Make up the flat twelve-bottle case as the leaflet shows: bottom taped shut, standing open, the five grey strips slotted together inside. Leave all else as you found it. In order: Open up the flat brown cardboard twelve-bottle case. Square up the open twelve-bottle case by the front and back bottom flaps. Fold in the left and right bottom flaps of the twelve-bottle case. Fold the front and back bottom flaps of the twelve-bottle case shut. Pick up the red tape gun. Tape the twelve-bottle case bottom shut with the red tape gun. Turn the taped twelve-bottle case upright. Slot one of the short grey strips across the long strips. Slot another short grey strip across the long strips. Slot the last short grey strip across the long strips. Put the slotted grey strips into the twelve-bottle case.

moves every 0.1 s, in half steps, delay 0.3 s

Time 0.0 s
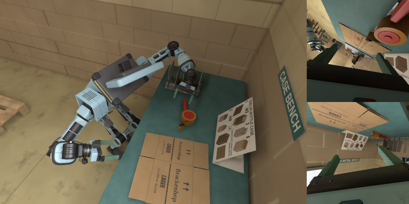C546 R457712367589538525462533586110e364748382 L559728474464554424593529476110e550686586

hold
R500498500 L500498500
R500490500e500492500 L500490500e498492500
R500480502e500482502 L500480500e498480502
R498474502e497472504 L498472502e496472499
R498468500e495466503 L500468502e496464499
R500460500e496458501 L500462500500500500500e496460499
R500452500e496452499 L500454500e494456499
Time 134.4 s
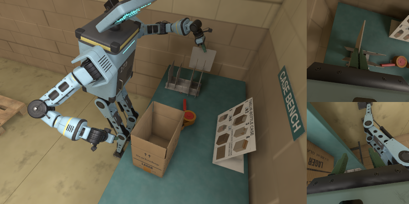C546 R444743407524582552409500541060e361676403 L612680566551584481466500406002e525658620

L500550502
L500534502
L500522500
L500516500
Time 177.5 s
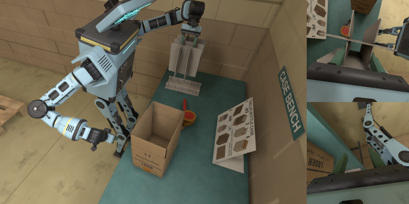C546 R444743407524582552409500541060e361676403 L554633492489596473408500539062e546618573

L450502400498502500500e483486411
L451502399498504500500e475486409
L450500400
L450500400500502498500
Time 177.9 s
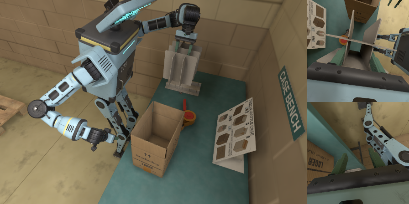C546 R444743407524582552409500541060e361676403 L543633470489596473409500541062e544614554

L454502403500504498500
L461500421
L472500444
L487498473
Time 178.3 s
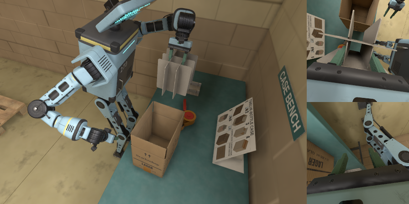C546 R444743407524582552409500541060e361676403 L533634447488596473409501543062e537612533

L497498493
hold
hold
hold
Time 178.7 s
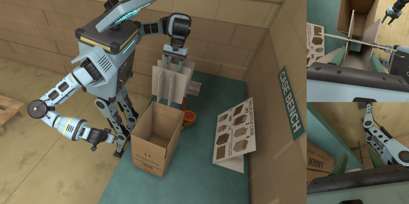C546 R444743407524582552409500541060e361676403 L526634434488596474410501544062e530611520

hold
hold
B500498500
B500497500
B500496500
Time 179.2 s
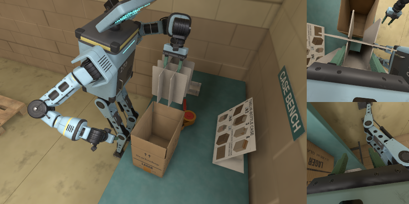C546 R444743407524582552409500541060e361676403 L526634434488596473410501544062e530611520

B500494500
B500493500
B500492500
B500492500
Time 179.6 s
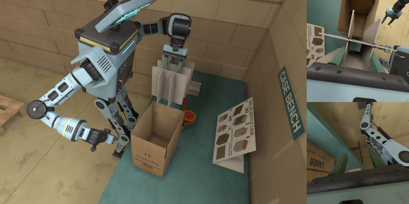C546 R443743405524582552409500541060e360676402 L526634433488596473410501544062e530611519

B500491500
B500490500
B500490500
B500490501
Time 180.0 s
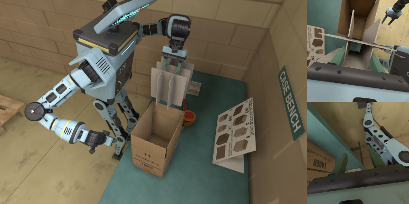C546 R442743402524582552409500541060e359676399 L525634429488596473410501544062e529611516

B500490501
B500490500
B500490500
B500490500
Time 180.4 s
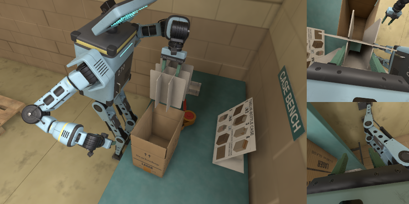C546 R441743398524582552409500541060e358676395 L523634425488596473410501544062e527611512

B500491500
B500492500
B500493500
B500494500
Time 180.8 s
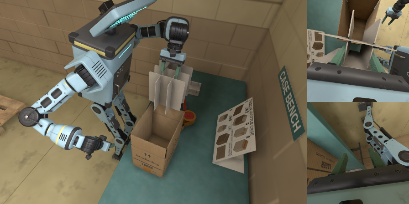C546 R439743393524582552409500541060e356676391 L522634421488596473410501544062e526611508

B500495500
B500497500
B500498500
hold
